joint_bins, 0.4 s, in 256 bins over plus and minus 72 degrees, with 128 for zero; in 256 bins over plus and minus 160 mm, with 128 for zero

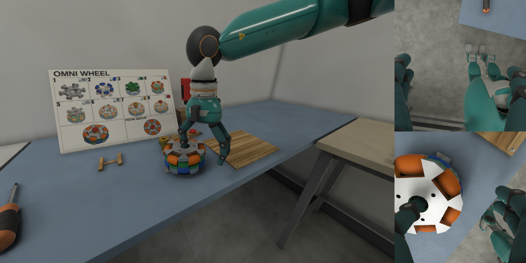R joints 75 73 -79 116 -96 73 39, 397 -261 68, 0 0 -100, -93 -36 0, 95, tips 0 -57 145, 12 55 147, -12 55 147. L joints 128 79 -78 102 -54 109 -33, 361 239 452, 0 0 -100, 0 -100 0, 126, tips 0 75 145, 12 -74 147, -12 -74 147. Torso joints 482. Base. Head -40 26. Camera 179 -59 270, 69 -58 -43, -64 -77 0

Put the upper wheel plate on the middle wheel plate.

129 126 128 125 129 129 127 193 128 128 128 128 128 128 128 128 128 128 128 128 128 128 128 128 255 128 128 128 128 128 128 128 128 128 128 128 128 128 128 128
